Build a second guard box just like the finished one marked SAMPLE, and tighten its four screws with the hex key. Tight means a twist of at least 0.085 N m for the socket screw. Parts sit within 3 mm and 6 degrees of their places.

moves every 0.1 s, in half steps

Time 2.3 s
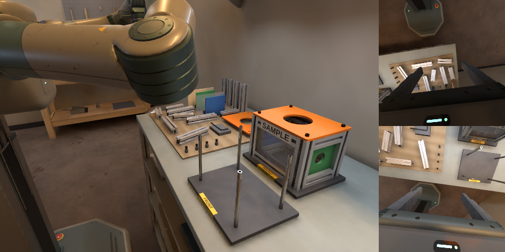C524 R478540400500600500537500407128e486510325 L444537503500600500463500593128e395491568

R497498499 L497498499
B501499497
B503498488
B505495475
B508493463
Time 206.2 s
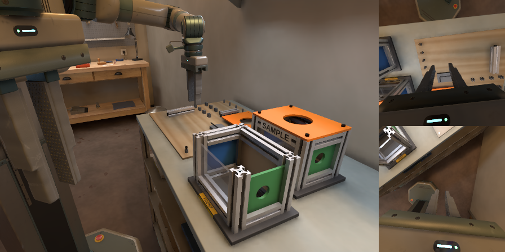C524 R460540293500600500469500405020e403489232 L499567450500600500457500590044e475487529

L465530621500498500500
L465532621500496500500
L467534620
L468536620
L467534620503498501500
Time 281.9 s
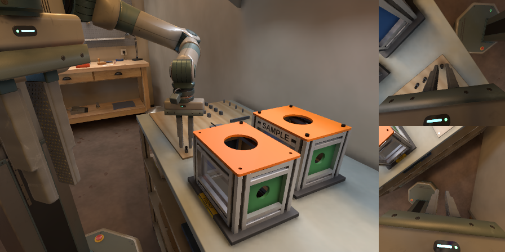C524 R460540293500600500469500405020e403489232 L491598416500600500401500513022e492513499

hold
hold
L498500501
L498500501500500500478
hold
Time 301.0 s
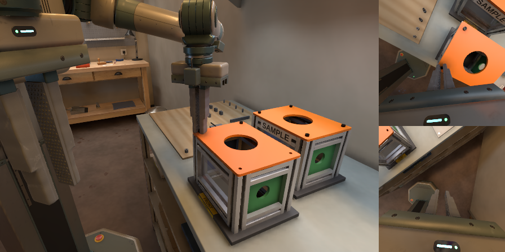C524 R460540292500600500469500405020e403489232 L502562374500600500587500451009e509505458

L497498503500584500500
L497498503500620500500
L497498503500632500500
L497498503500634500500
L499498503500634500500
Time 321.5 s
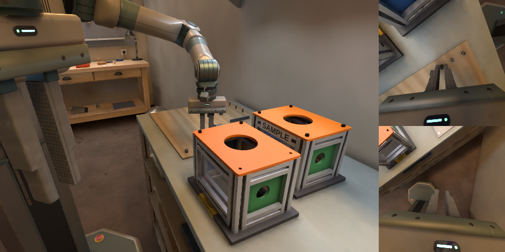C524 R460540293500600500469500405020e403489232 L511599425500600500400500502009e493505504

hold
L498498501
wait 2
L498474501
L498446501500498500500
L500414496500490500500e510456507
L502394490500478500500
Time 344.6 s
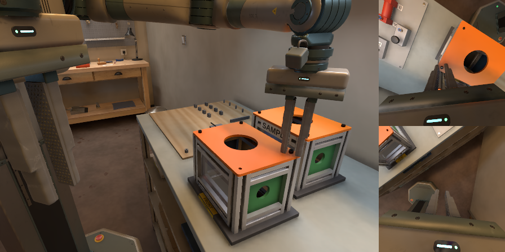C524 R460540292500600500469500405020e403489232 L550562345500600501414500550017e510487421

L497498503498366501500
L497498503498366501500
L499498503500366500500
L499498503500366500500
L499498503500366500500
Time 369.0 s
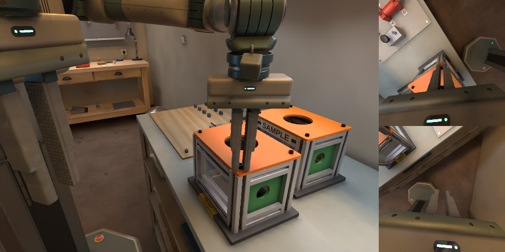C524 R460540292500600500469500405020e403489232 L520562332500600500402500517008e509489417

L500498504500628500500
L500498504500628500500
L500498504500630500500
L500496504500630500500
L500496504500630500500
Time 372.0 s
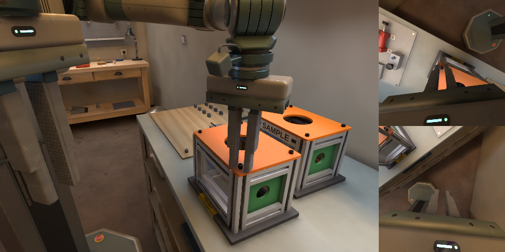C524 R460540292500600500469500405020e403489232 L521562332500600500411500545017e509488417

L498498505500366500500
L498498505500366500500
L499498503499366498500
L499498503500368500500
L499498503500368500500
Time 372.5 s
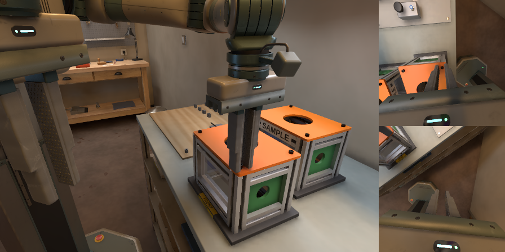C524 R460540292500600500469500405020e403489232 L521562333500600500415500447017e509490417

L499498503500368500500
L499498503500366500500
L499498503500366500500
L499498503500366500500
L497498503500366500500e496518495
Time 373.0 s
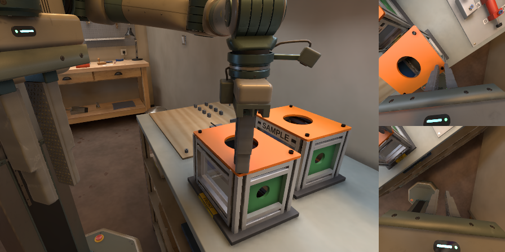C524 R460540292500600500469500405020e403489232 L521562333500600500501500400017e508492417

L496498502500366500500
L497498503502368499500
L499498503500368500500
L497498503500366500500
L497500503500374500500
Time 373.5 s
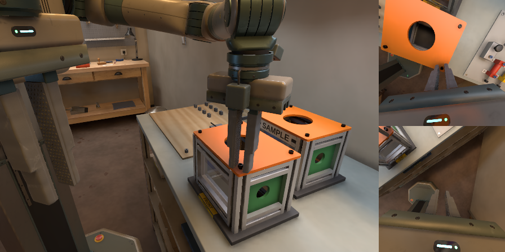C524 R460540292500600500469500405020e403489232 L521562333500600500586500449017e508496417

L499498503500408500500
L499498503500458500483
L499498503500526500500
L499500503500584500500
L499500503500620500500
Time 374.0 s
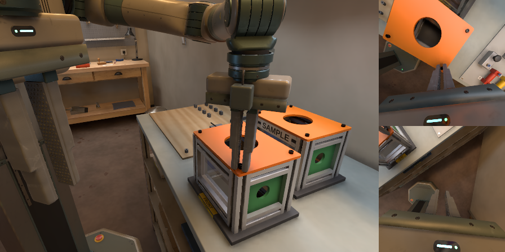C524 R460540293500600500469500405020e403489232 L521562333500600500585500448009e507496417

L498498501499632498500
L499498503499634498500
L499498503500634500500
L499498503500634500500
L497498503500634500500
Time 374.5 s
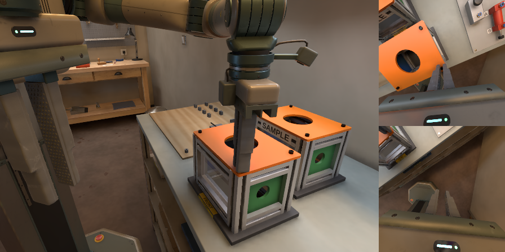C524 R460540292500600500469500405020e403489232 L521562332500600500499500400009e508493417

L497498503500636500500
L498498505500636500500
L498498505500634500500
L498498505500634500500
L498498505500634500500
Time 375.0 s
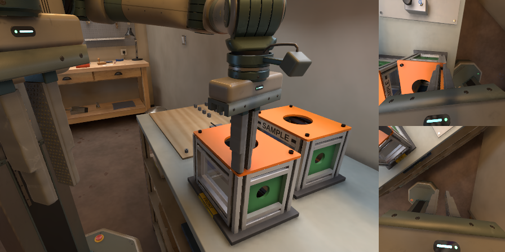C524 R460540292500600500469500405020e403489232 L521562332500600500413500450009e508490417

L498498505500634500500
L498498505500634500500
L499498507500634500500
L499498507500634500500
L501498506500634500500
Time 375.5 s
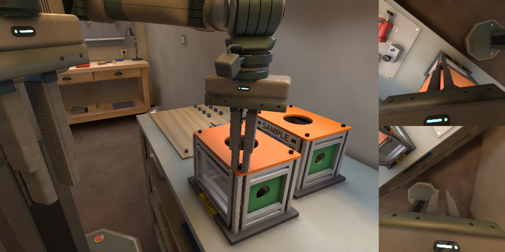C524 R460540292500600500469500405020e403489232 L520562332500600500408500539009e509488417

L501498506502634499500
L501498506502634499500
L502498505500634500500
L502498505500636500500
L502498505499636498500
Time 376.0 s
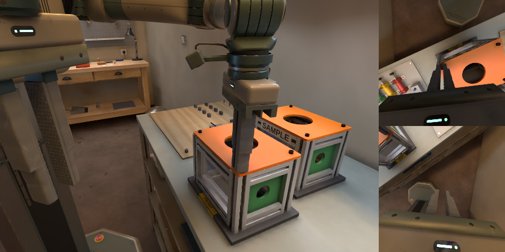C524 R460540292500600500469500405020e403489232 L520562332499600500487500599009e509487417

L502496505499634498500
L502496505499634498500
L503496503499634498500
L503496503499634498500
L502496504499626498500
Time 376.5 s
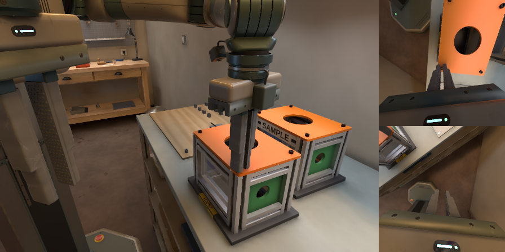C524 R460540293500600500469500405020e403489232 L520562333499600500585501553009e509485417

L502496504499588498500
L501496502499544498500
hold
L501496502
hold
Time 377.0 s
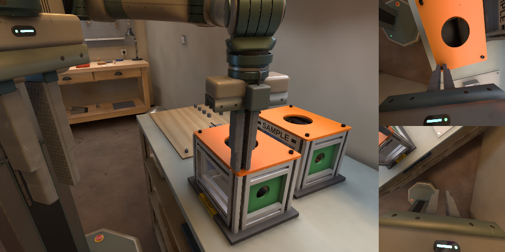C524 R460540293500600500469500405020e403489232 L520562333500600500596500527009e509485417

L501496502499492498515
L501496502499454498508
L499496503500410500500
L497498503500380500500
L497498503500368500500
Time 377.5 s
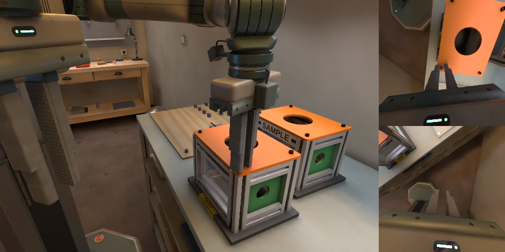C524 R460540292500600500469500405020e403489232 L521562332500600500576500565017e509485417

L499498503500366500500
L499498503500366500500
L499500503500366500500
L498500501500366500500
L498498501500366500500
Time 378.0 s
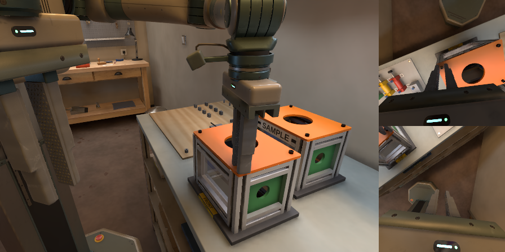C524 R460540292500600500469500405020e403489232 L521562332500600501473499596017e509487417

L498498501500366500500
L497498503499366498500
L497498503499366498500
L498498505499368498500
L499498503498368501500
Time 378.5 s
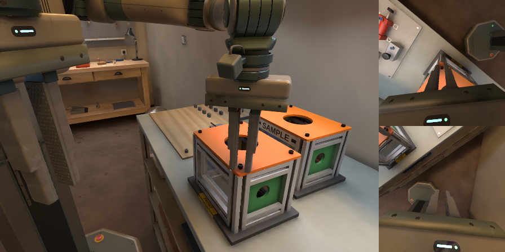C524 R460540292500600500469500405020e403489232 L521562332500600500404500527017e509488417

L499498503498366501500
L497498503500366500500
L497498503500366500500
L497498503500366500500
L499498503500366500500
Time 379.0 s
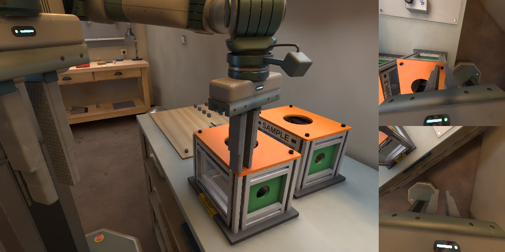C524 R460540292500600500469500405020e403489232 L520562332500600500427500431017e509490417

L499498503500366500500
L499498503500366500500
L499498503500366500500
L499498503500366500500
L497498503500366500500e496520495
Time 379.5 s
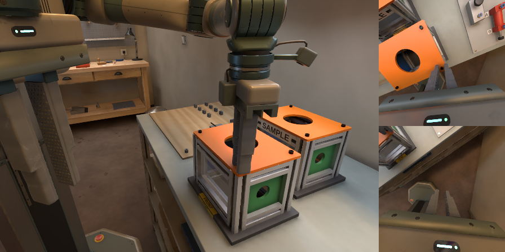C524 R460540292500600500469500405020e403489232 L521562332499600500522500402017e508492417

L497496503502366499500
L497498503502366499500
L499496503500366500500
L497498503500374500500
L499498503500410500500
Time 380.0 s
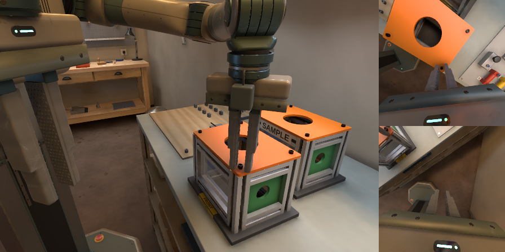C524 R460540292500600500469500405020e403489232 L521562332500600500594500465017e508496417

L497498503500458500483
L499498503500526500500
L497498503500584500500
L499498503499620498500
L499498503499632498500
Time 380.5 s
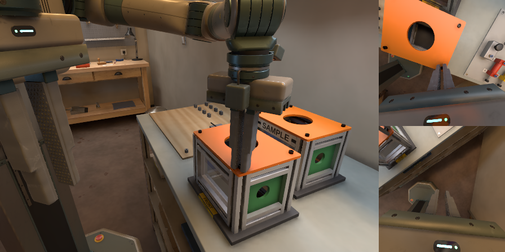C524 R460540292500600500469500405020e403489232 L520562332500600500573500432008e508495417

L499498503500634500500
L499498503500634500500
L499496503500634500500
L499496503500634500500
L499498503500634500500
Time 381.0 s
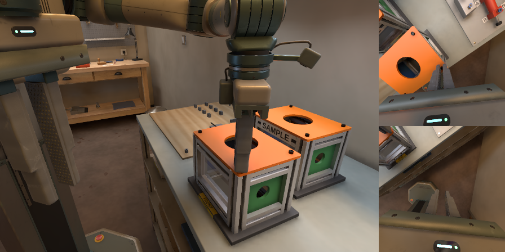C524 R460540292500600500469500405020e403489232 L521562332500600500479500402008e508492417

L499498503500634500500
L499496503500634500500
L499496503500636500500
L500496504498636501500
L500496504498634501500
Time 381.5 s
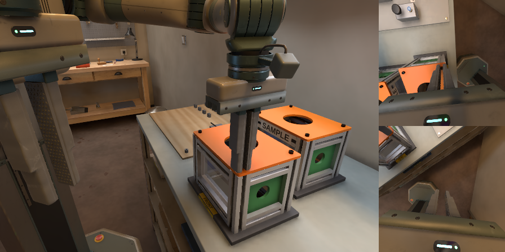C524 R460540292500600500469500405020e403489232 L520562332500600500405500469008e508490417

L498496505500634500500
L498496505500634500500
L498496505500634500500
L498496505500634500500
L500496504500634500500
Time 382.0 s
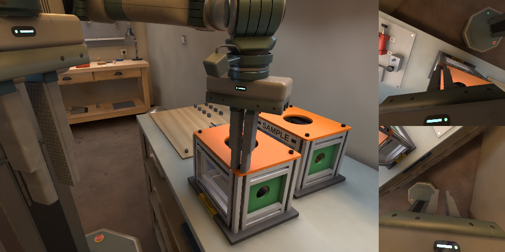C524 R460540292500600500469500405020e403489232 L520562332500600500424500566008e509488417

L500496504500634500500
L500496504499634498500
L500496504499634498500
L500496504500636500500
L502496504500636500500
